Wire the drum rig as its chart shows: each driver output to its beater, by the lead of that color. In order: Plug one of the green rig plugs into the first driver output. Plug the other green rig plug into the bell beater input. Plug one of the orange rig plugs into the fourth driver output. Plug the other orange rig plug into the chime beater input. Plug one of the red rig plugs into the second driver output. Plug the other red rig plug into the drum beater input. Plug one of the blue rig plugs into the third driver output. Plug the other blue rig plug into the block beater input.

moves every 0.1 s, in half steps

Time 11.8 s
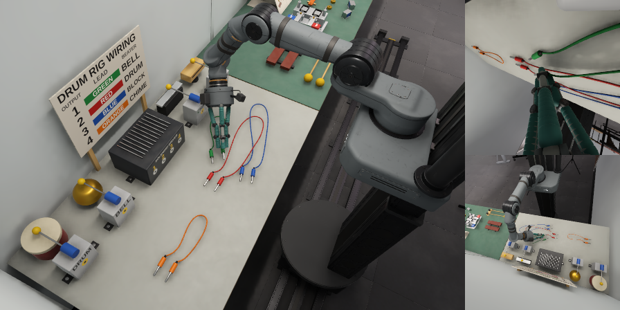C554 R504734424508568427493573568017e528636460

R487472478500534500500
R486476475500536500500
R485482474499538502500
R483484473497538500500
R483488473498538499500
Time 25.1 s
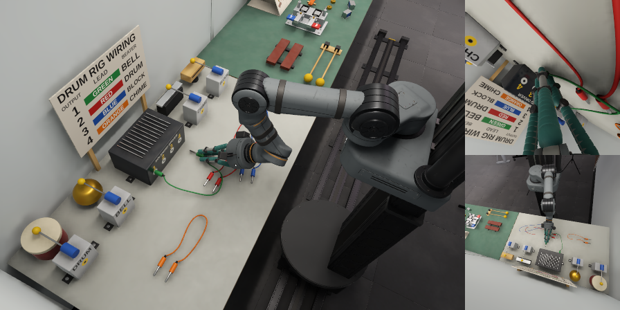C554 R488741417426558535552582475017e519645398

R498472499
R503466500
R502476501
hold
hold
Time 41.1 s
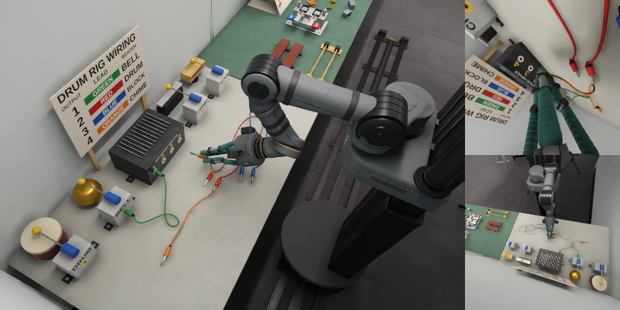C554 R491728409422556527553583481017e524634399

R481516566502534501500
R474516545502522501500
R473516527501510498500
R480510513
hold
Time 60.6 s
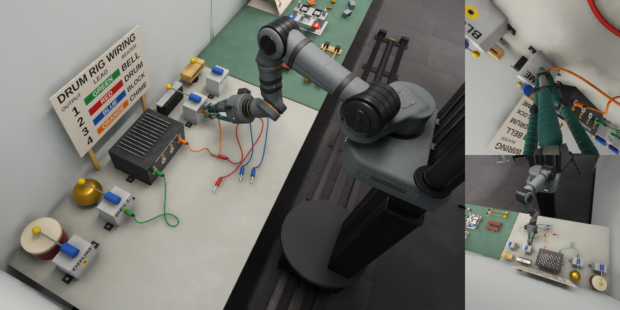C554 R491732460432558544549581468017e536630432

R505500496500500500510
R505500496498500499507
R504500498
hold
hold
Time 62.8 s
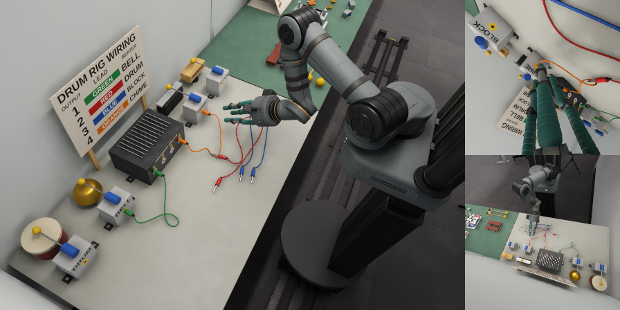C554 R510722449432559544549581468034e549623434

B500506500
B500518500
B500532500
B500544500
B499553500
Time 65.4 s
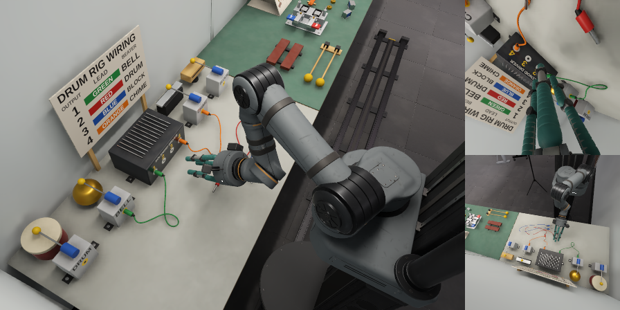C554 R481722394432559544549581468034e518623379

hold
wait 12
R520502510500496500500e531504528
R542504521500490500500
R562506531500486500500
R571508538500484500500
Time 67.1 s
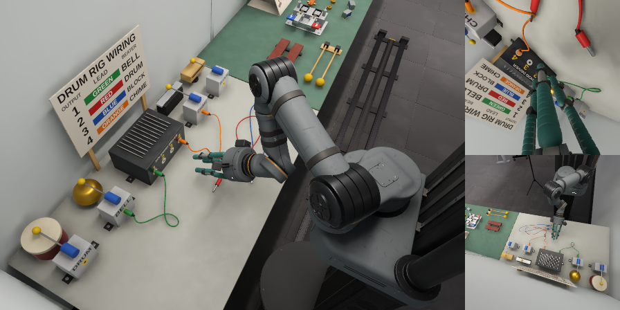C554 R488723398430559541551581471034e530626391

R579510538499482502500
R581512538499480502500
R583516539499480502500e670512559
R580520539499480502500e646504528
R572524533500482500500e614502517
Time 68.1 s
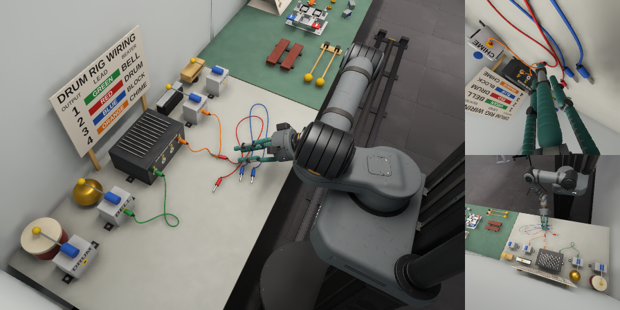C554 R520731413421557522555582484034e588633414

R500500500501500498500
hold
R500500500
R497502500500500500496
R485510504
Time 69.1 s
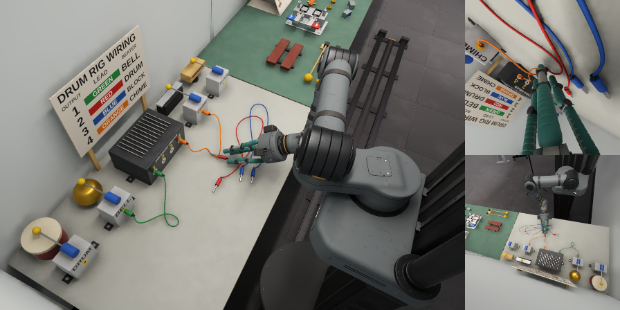C554 R510738415422558521556581484030e573639417

R481516506
R490512503
R498506503
R496508505500502500474
hold
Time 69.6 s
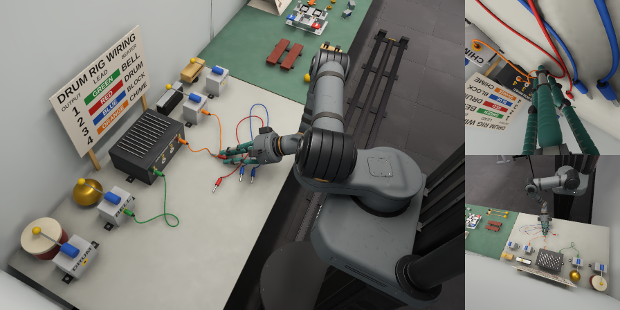C554 R508740416422558521556581484023e570641418

R498508503
R497506500
R497504500
hold
R498506499
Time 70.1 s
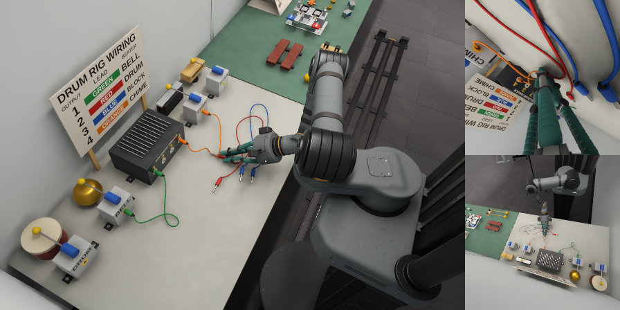C554 R507741416422558522556581484017e569641418

R504504498
R511500496
R522500494
R529498491
R532496491e541498488
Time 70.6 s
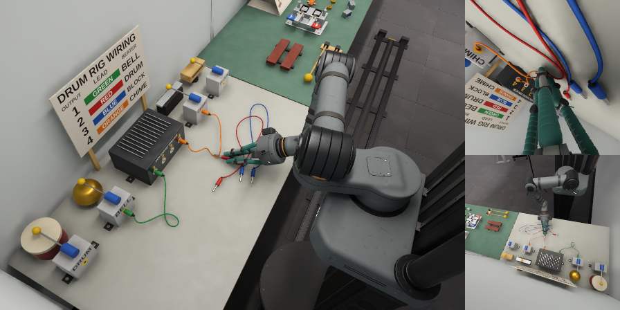C554 R511741415422559522556581484017e575641417

R530496493
R526498492
R519498494
R510496497
R503492500
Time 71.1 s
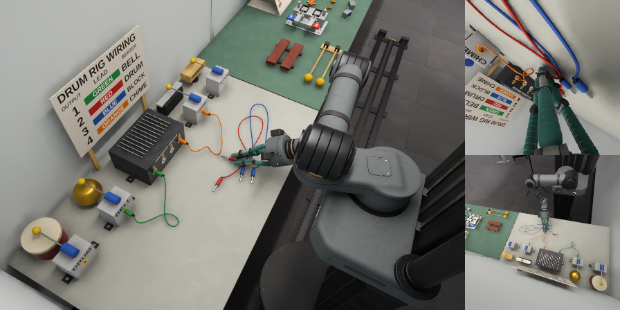C554 R517740413422558522556581484017e583640415

R500480500
R500470500
R500478500
hold
hold
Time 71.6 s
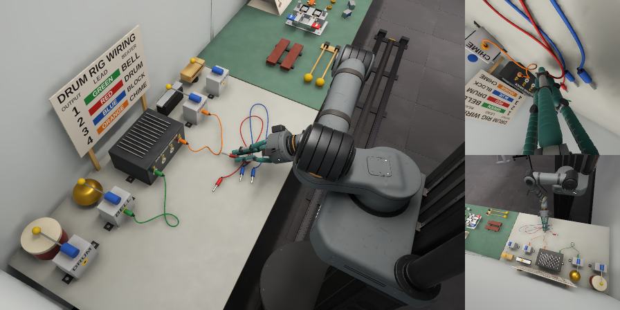C554 R517735413422559522556581484017e583635415

hold
hold
hold
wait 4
R484482491500502500500
R465464479500506500500
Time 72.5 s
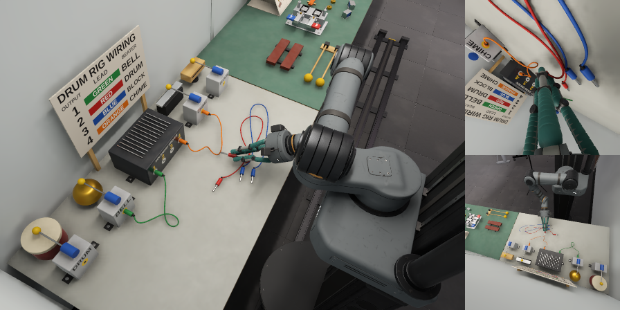C554 R515732413422559522556581483017e582635415

R445460464500510500500
R429468455502512501500
R418480449502514501500e370500457
R413494446502514501500
R408502447502514501500
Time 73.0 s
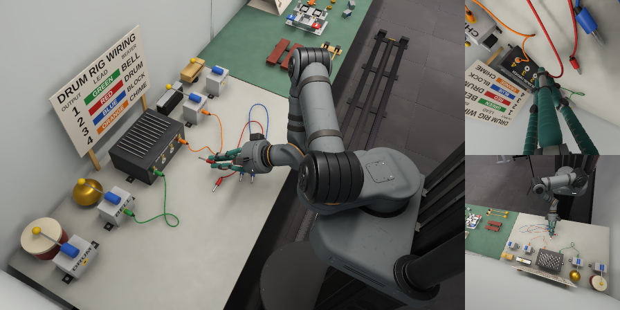C554 R495727400426559531554581477017e552630406

R409508455503514502500
R414514471503514502500
R421516486502512501500
R437516501502508501500
R457516511
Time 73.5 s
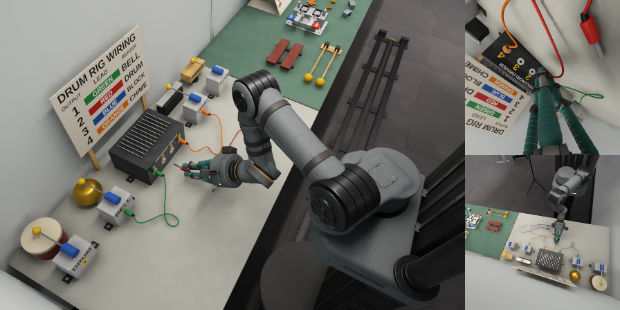C554 R475731395428558538551582473017e519632384

R477510511499502502500
hold
hold
hold
hold
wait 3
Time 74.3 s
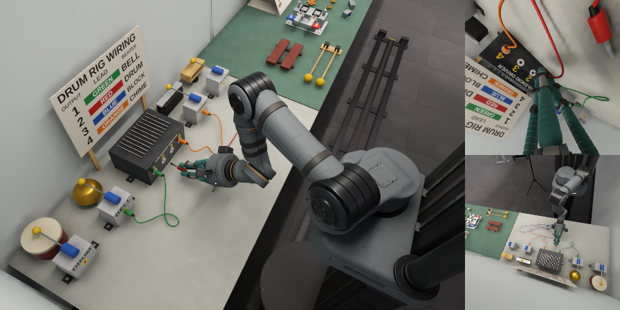C554 R474732396428558539551582472017e516632382

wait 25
R496500499
R489500502
R480498507
R472498514
R474500515
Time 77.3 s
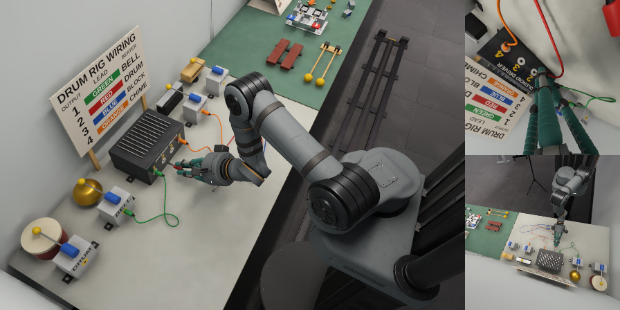C554 R470731398428558539551582472017e514631381

R479500512
R481500509
R481500509
R481498509
R480496510
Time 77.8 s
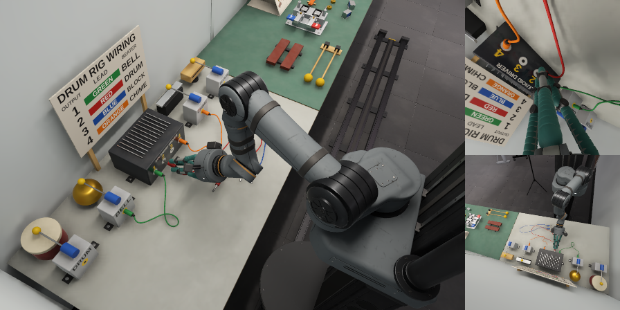C554 R465732400429559539551581472017e511630380

R475496514502498504500
R476498512
R475494514
R472496514
R473498513
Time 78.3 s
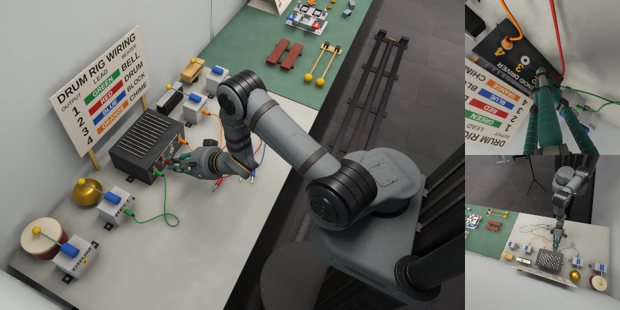C554 R462732402429559538552581471017e509629380

hold
R497496500
R504498495502498501500
R505500494
R505500494500500500510
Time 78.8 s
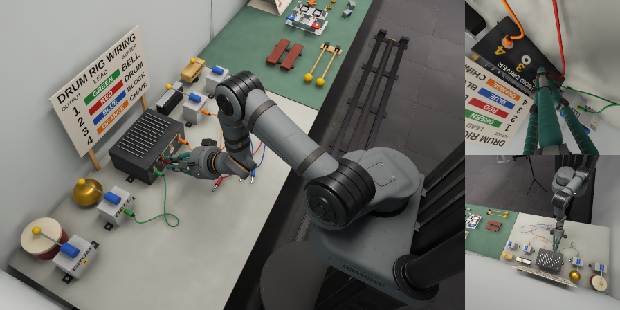C554 R461732403428558539551582473017e510630380

R504498495500500500507
hold
hold
hold
hold
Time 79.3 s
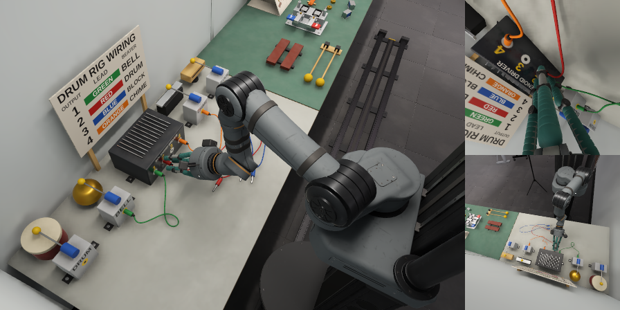C554 R461731402428558539551582473024e510630379

R500500500
hold
hold
R515480493498500499510e525478486
R529460484498498499500
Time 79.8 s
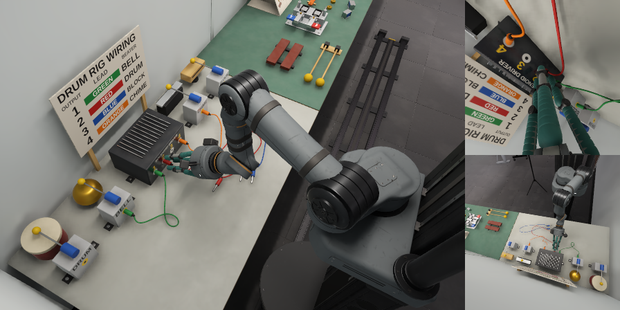C554 R463728401428558538551581472027e511628378

R537460483500484500500
R537478487500470500500
R537490497500464500500
R538494499500462500500
R541494498499460502500
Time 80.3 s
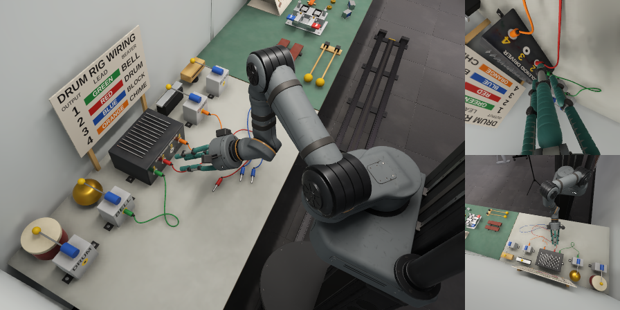C554 R473723398421558518557581488034e526622394

R542496501499460502500
R541502505499460502500
R540504507499460502500
R541504508500460500500
R541504508500460500500
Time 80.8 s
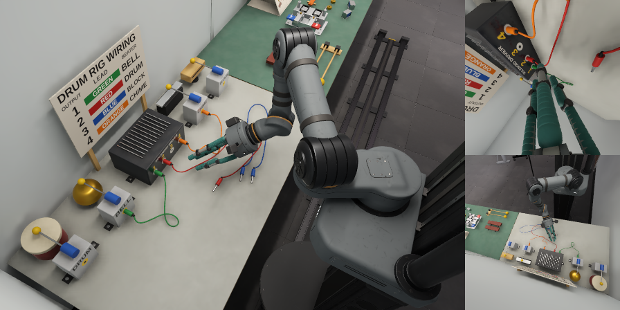C554 R484723400419557489556582508034e542622413

R540506510500460500500
R540508510498460499500
R540508510498460499500
R538510509500462500500
R537512507500462500500
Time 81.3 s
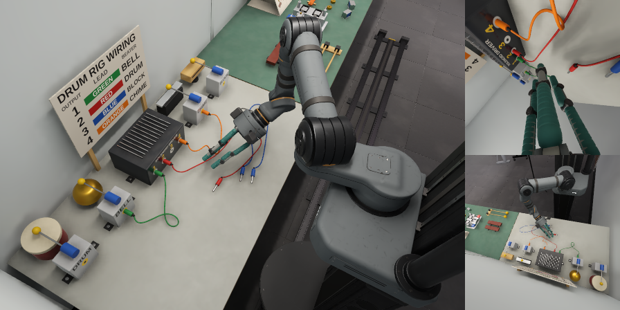C554 R495726402428557461550582528034e548624427

R538512506500462500500
R537512507500462500500
R537514507498462499500
R537514507498462499500e490526517
R534516508500462500500
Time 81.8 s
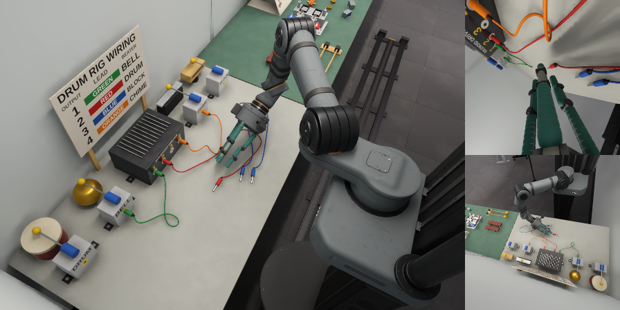C554 R505729404446556437537583542034e548630435

R532516507500462500500
R529514504500466500500
R519510504500480500500
hold
hold
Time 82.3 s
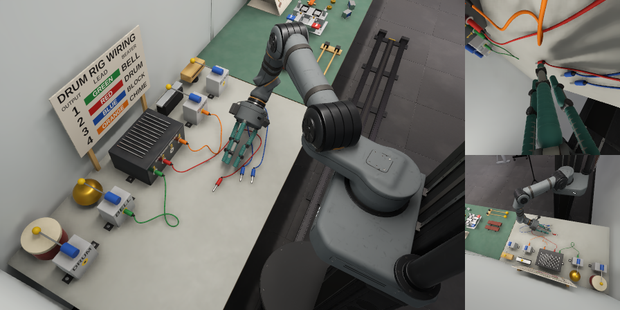C554 R510732405460556427527583549034e545635438

hold
hold
hold
R491506486500500500496
R480514470
R471522461
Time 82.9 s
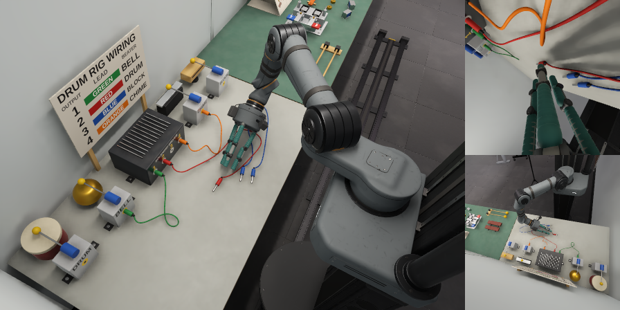C554 R508733402460556427527583548030e543636437

R471526461502498501500
R478528466
R486526475500500500496
R493520490
R497514498
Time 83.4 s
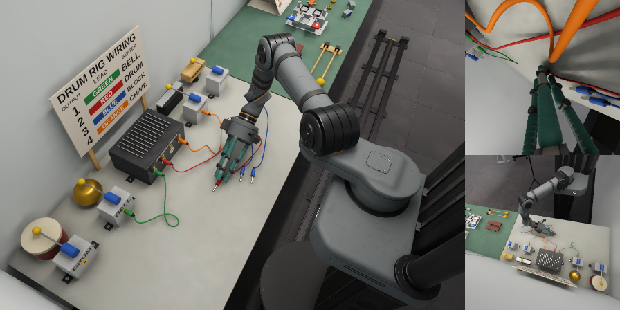C554 R503740394460556427527583549026e537641434

R500510500
R500506500501500498474
R500508500
hold
hold
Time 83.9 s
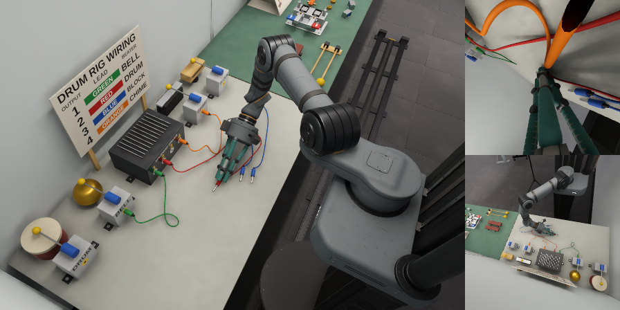C554 R503741394461556427527583549017e537642434

hold
hold
hold
R497496500
R497486500
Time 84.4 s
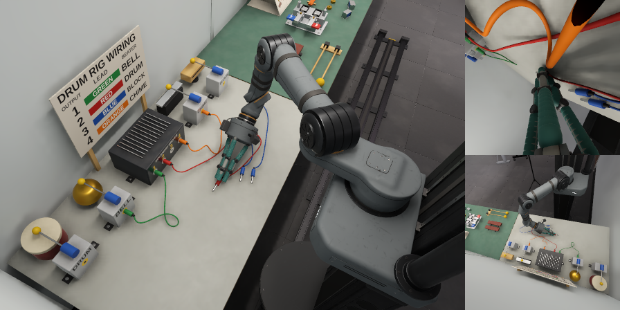C554 R503740394460556427527583549017e537642434

R500472500
R500464500
R500476500
R500492500
R500500500499500502500
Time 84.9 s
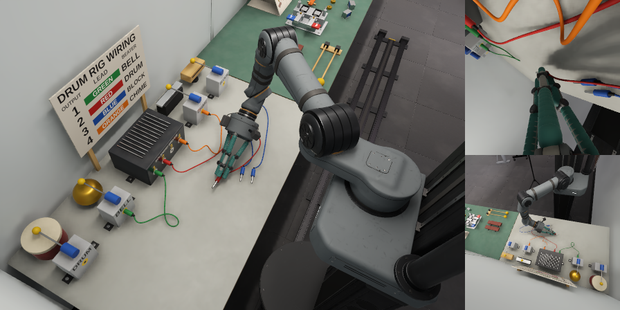C554 R503735394461556427527583549017e537636433

hold
hold
hold
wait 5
R500498497
R489482484500508500500
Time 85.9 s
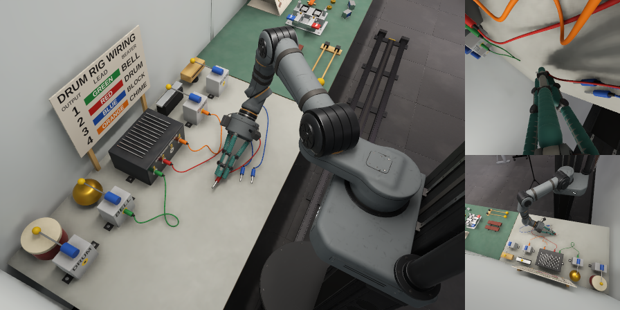C554 R503735394460556427527583549017e537636434

R477466471500518500500e500460473
R464462451500526500500
R453468436499532502500
R446478428499534502500
R445488430499536502500
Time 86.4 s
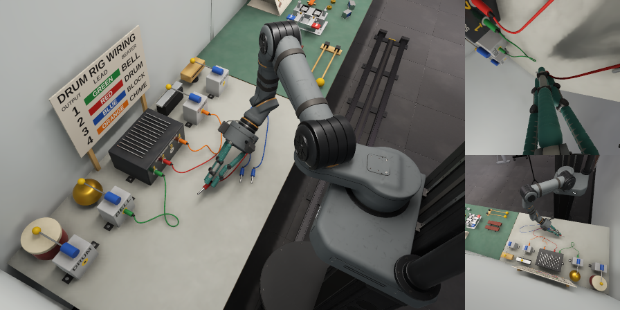C554 R492726381443556440538583541017e535626423

R445494427497536500500
R446498425497536500500
R444500424500536500500e467512413
R443502426502536501500e458512402
R443502426500536503500
